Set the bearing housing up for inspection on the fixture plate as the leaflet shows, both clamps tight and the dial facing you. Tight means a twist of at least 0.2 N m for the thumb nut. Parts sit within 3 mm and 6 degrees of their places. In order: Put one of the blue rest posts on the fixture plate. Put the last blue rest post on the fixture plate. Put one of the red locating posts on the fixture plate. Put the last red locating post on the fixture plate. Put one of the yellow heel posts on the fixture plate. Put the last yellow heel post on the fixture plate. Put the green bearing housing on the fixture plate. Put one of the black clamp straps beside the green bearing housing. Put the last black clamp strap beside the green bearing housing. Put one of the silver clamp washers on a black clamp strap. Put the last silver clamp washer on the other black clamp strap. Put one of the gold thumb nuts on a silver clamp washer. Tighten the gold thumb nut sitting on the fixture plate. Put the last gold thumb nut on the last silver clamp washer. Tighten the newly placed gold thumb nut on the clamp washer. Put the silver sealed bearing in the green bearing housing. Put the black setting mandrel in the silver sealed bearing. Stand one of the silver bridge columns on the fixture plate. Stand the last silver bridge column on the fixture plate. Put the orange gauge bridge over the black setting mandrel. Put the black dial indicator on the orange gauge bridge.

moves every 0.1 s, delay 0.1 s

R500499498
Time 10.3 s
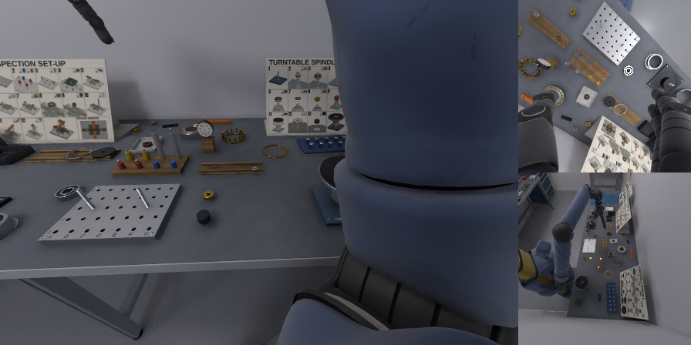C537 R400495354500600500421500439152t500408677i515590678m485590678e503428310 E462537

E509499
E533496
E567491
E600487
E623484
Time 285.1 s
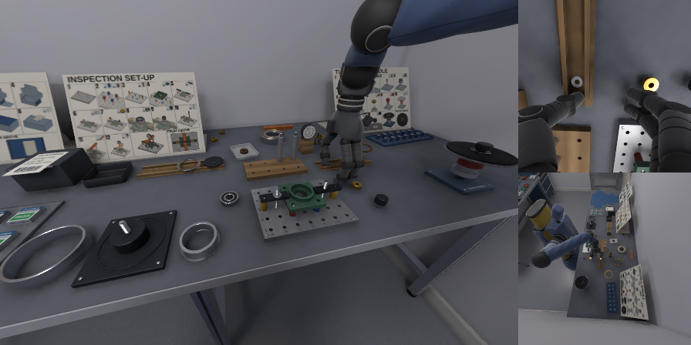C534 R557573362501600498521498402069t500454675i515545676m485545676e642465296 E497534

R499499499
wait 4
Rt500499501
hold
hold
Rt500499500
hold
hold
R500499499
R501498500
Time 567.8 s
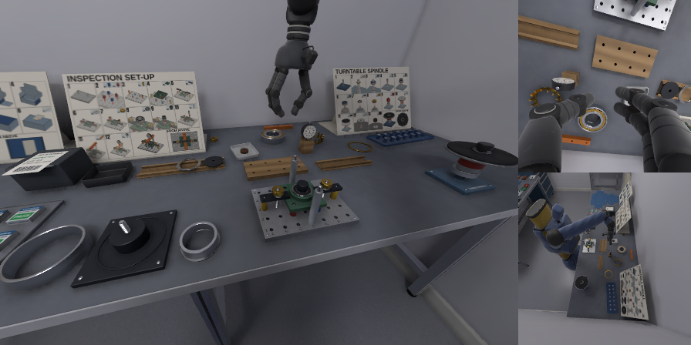C534 R523536394493600498405493469034t500471676i515527678m485527678e603449310 E497534

R500500518500518500500e487496502
R498499517501518499500
R499500517501518499500
R501502518501518500500
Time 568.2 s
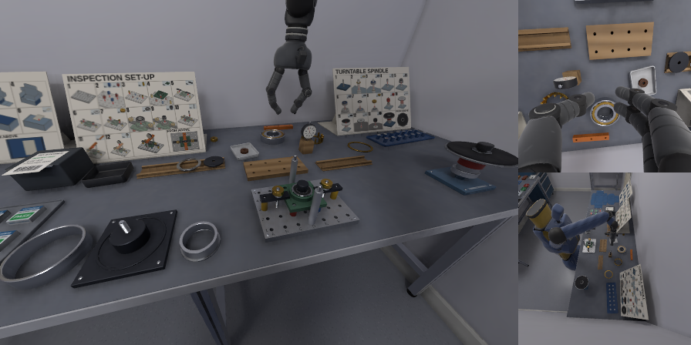C534 R523536402494600500400494496034t500471676i515527678m485527678e598448312 E497534

R501502518501518500500
R500502518501519499500e492506512
R499502517500519499500e487501508
R499503517500518500500e485499505
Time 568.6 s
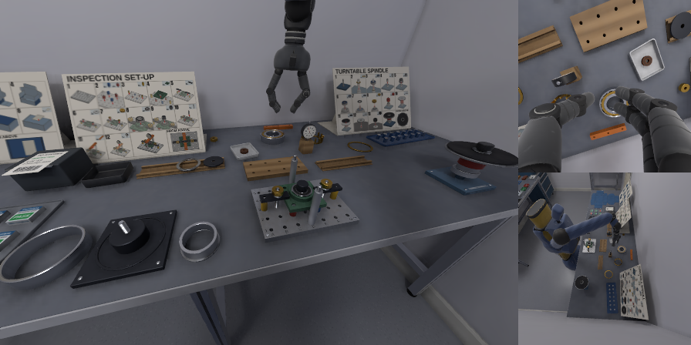C534 R524537409494600502402494520034t500471676i515527678m485527678e596451317 E497534

R500504518501518500500
R501503519501518500500
R501504519500518500500
R501504519500519499500
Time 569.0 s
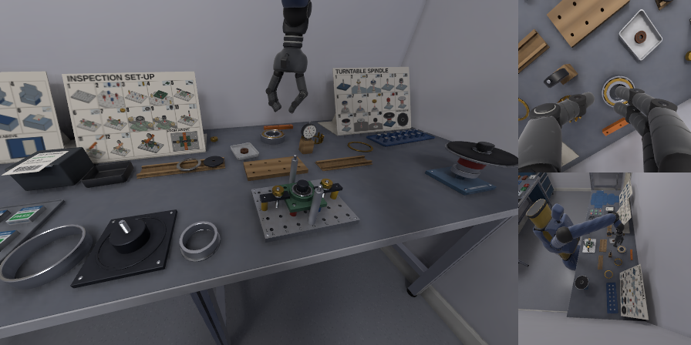C534 R525539418495600503413494548034t500471676i515527678m485527678e591452320 E497534

R500504519501519499500
R500504520501518499500e489508513
R502504520500518500500e484505510
R501504520500518500500e481503509
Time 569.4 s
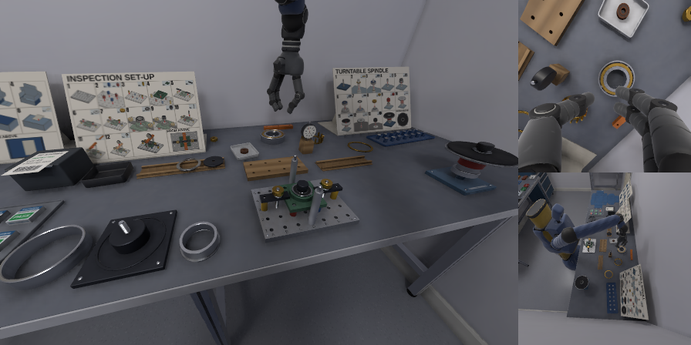C534 R525541426496600504426495568034t500471676i515527678m485527678e587456326 E497534

R501504521501518500500
R500503522501518499500
R501504524501519499500
R499505525500519500500e478515519
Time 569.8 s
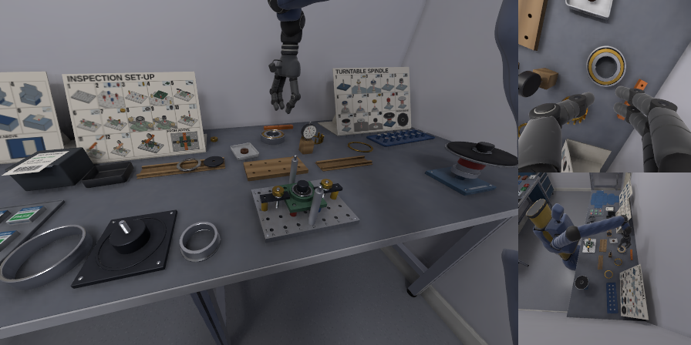C534 R526544437498600504450495587034t500471676i515527678m485527678e579458331 E497534

R500506526500518500500e475513516
R500509527501518499500e472513516
R499512526501517499500
R498518524501512500500
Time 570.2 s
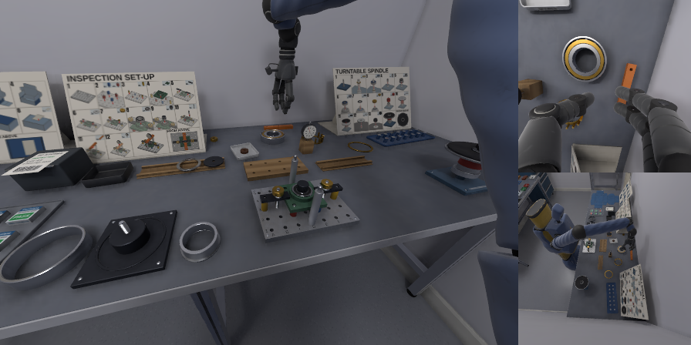C534 R527548448499600504475496597034t500471676i515527678m485527678e569463337 E497534

R497524521501507500500
R497526516
R497524512
R498520510501500500500e496515511
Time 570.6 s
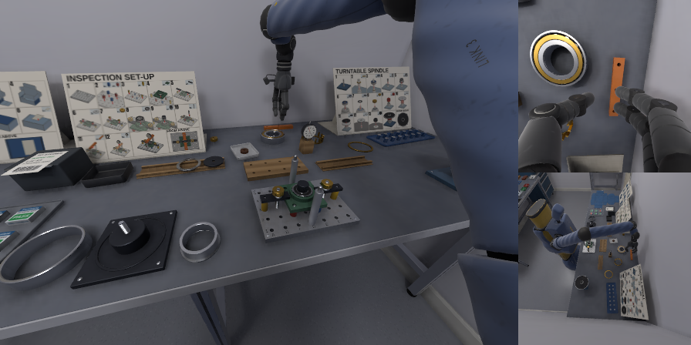C534 R526558457500600505484496599034t500471676i515527678m485527678e564472345 E497534

R499516508
R499511505
R499507503
hold
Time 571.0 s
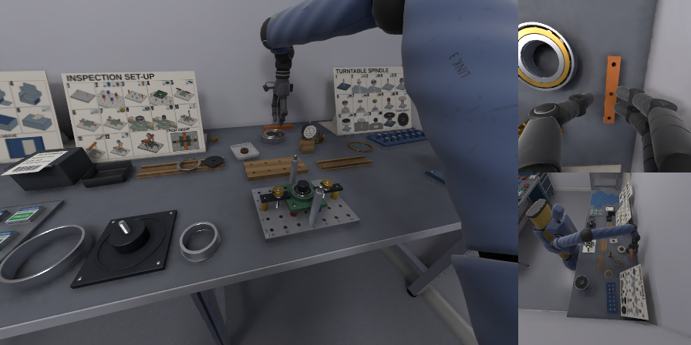C534 R526564460500600505485495599034t500471676i515527678m485527678e563476348 E497534

hold
hold
R500499499
hold
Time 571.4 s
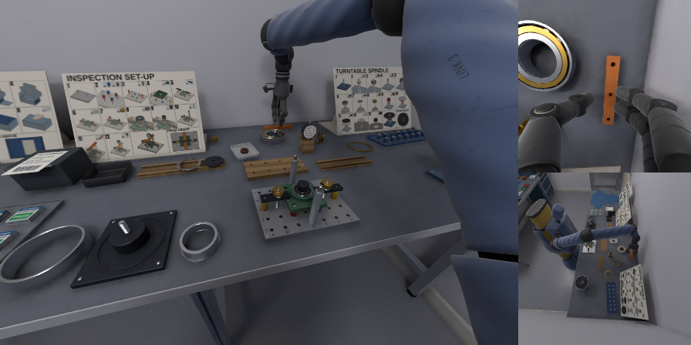C534 R526565460500600505484495599034t500471676i515527678m485527678e564477349 E497534

R499499499
hold
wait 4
R499499500
R499501501
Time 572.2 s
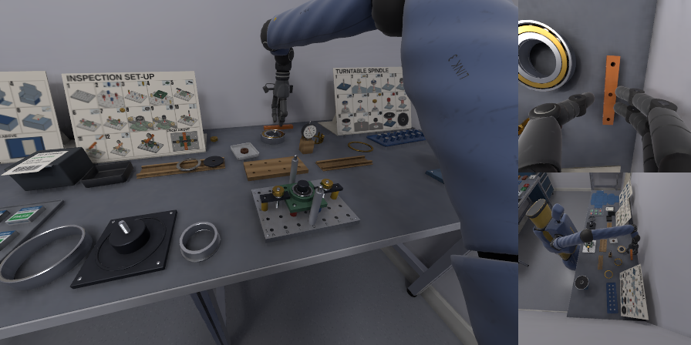C534 R526565460500600505484495599034t500471676i515527678m485527678e564477349 E497534

R499503502
R499503503
R499502503
R499501503
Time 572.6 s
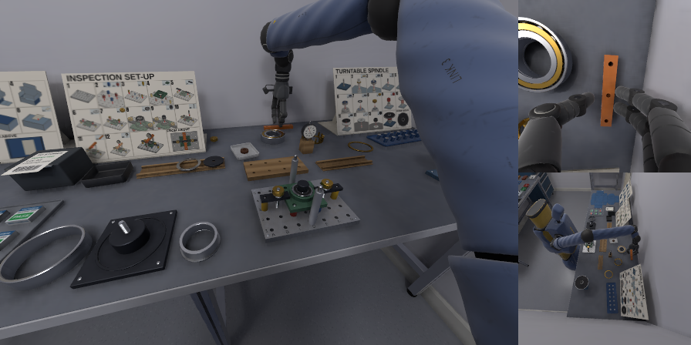C534 R526567462500600505484495599034t500471676i515527678m485527678e563478350 E497534

R499502502
R499504502
R500505501
R500504501
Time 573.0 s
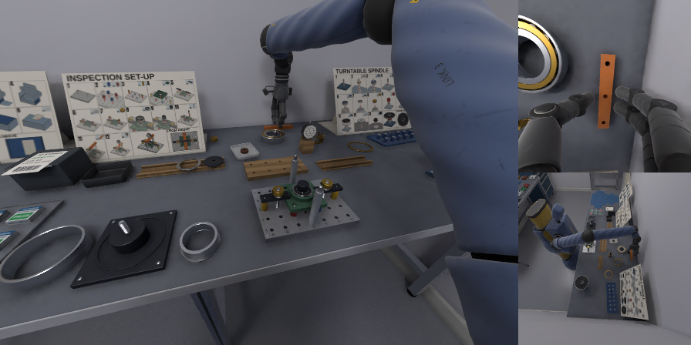C534 R526568463500600505484495599034t500471676i515527678m485527678e562480351 E497534

R500503500
R499504499
R499504498
R499504499
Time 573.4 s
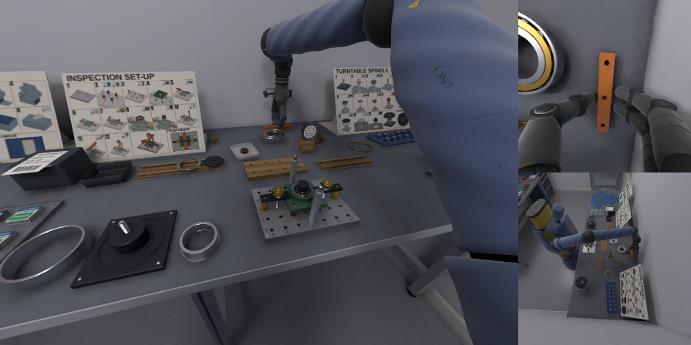C534 R526571464500600505485495599034t500471676i515527678m485527678e562481352 E497534

R499503499
hold
R499498499
hold
hold
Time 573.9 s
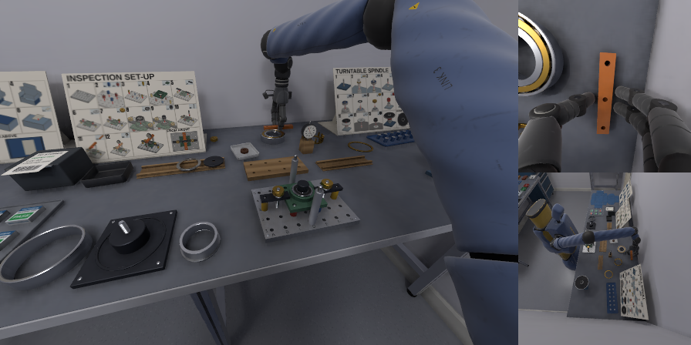C534 R526572464500600505484495599033t500471676i515527678m485527678e563482352 E497534

hold
hold
hold
R500499499
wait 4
R498499499t500501501i500498500m500498500
Rt500502499i500498499m500498499
Rt500506499i500495499m500495499
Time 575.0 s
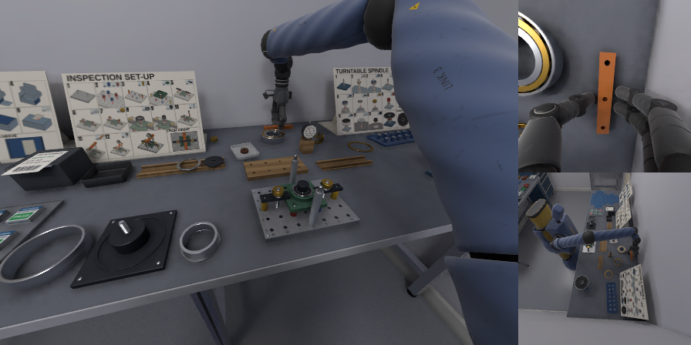C534 R526572464500600505485495599033t500471676i515527678m485527678e563482352 E497534

Rt500510497i500492498m500492498
Rt500511497i500491498m500491498
Rt500509497i500492498m500492498
Ri500493498m500493498
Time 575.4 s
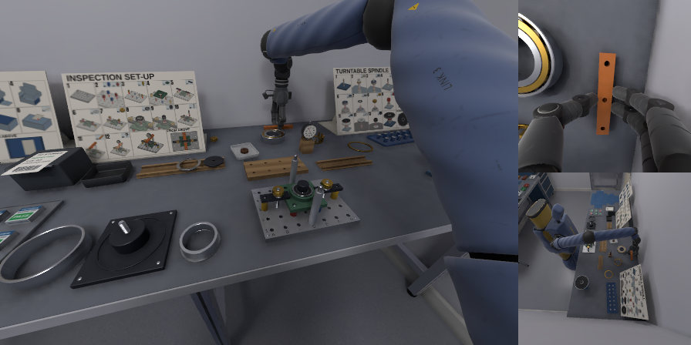C534 R526573464500600505484495599020t500478675i515521677m485521677e563482352 E497534

Rt500508497
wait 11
R499497499
hold
R500497499
hold
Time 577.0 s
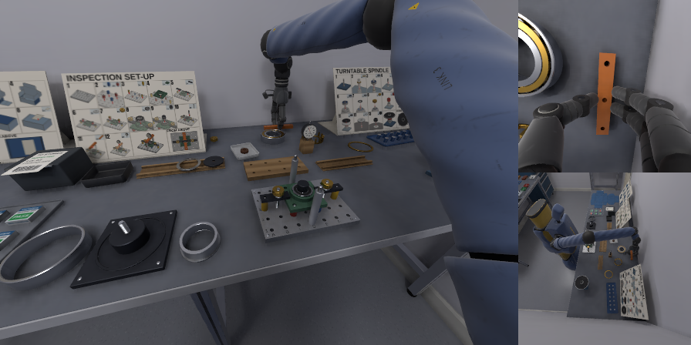C534 R526572464500600505484495599020t500478675i515520677m485521677e563482352 E497534

R500497498
R499497498
hold
R499497499
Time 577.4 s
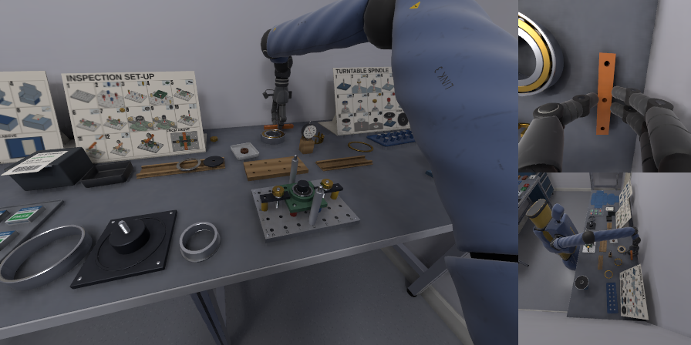C534 R526572464500600505484495599020t500478675i515520677m485521677e563482352 E497534

R499497499
hold
R499497498
R499496498
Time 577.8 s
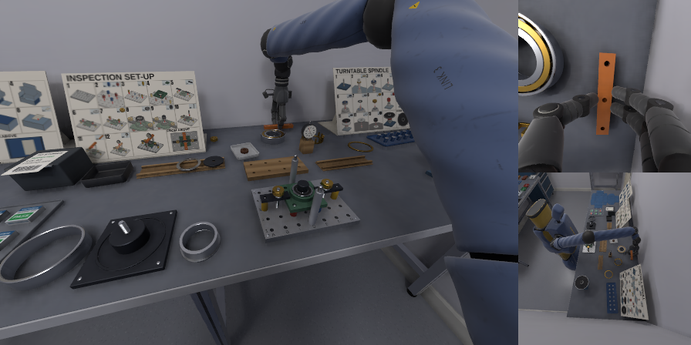C534 R526572464500600505484495599020t500478675i515520677m485521677e563482352 E497534

R499495499
R499495499
R500495498
R500495497
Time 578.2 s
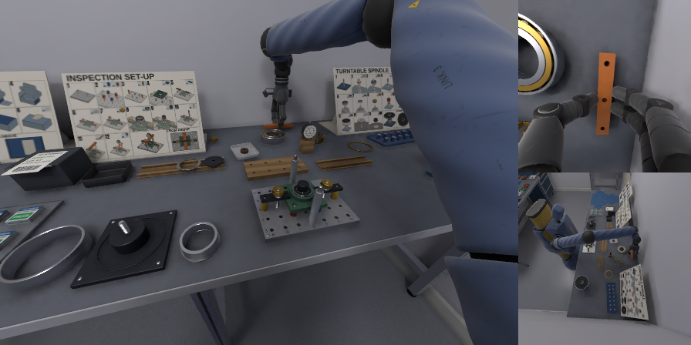C534 R526570464500600505484495599020t500478675i515520677m485521677e562481352 E497534

R500496498500500501500
hold
R499498499500500500500
hold
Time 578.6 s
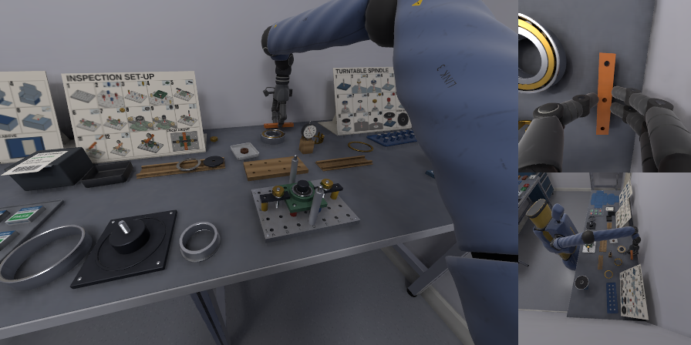C534 R526570463499600505484495599020t500478675i515520677m485521677e563481351 E497534

hold
hold
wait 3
R500493497
R500486496
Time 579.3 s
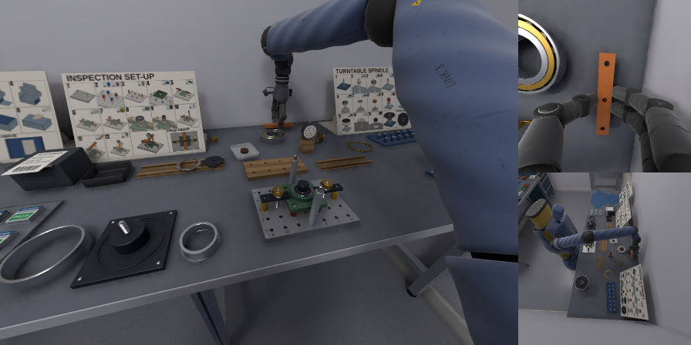C534 R526570463499600505484495599020t500478675i515520677m485521677e563481351 E497534

R500477494
R499472491
R499470486
R498471480
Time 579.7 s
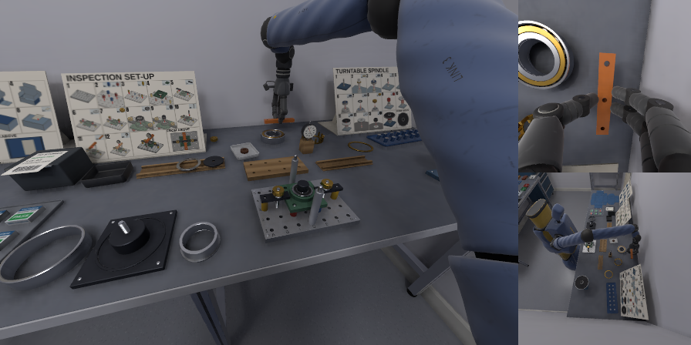C534 R526562461499600505484495599020t500478675i515520677m485521677e562477349 E497534

R498473476e507482486
R497475474
R496477471
R495479470499499500500
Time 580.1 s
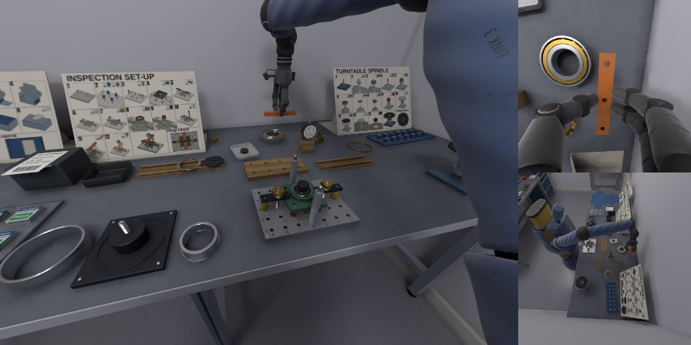C534 R525551452499600506484494599020t500478675i515520677m485521677e567468342 E497534

R495478470500495500500e510483483
R494479470500491500500
R494480468499487500500
R495482468499486500500
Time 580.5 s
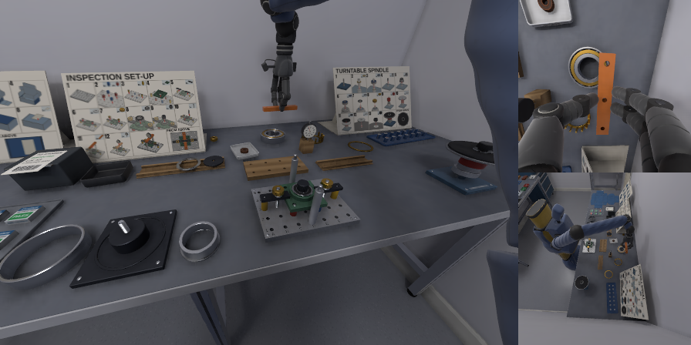C534 R523542440499600506478494597020t500478675i515520677m485521677e573459333 E497534

R496486467499485500500
R496490467499484500500e516486483
R496494468499483500500
R496497468500483500500
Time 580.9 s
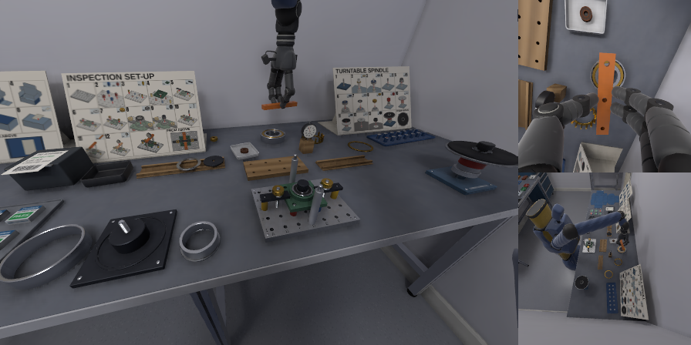C534 R521537427498600505457494590020t500478675i515520677m485521677e580453325 E497534

R497498469500484500500
R497497470499484500500e514493485
R497497471499484500500
R497498471499484500500
